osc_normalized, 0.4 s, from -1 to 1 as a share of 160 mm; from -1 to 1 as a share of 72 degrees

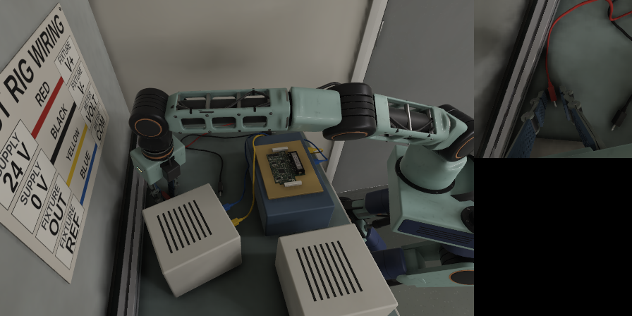R 671 298 875, 18 -9 -98, -46 -89 0, 29. Base. Camera 344 666 1447, 24 -66 -71, -95 -30 -4

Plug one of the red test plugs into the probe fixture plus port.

[-0.001, 0.000, -0.003, 0.000, 0.000, 0.000, 1.00, 0.000, 0.000, 0.000]
